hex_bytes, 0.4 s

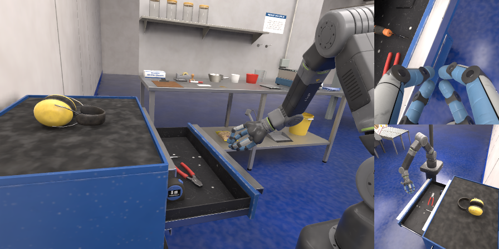R 220 358 853, -71 65 27, 65 75 -10, 14, tips 0 -15 146, 15 0 146, 0 16 147, -15 0 146. Camera 449, 3 32 95, 100 -8 0

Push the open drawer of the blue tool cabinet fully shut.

6F97E49DA8077D8814E76800800800800800800800800800800800800
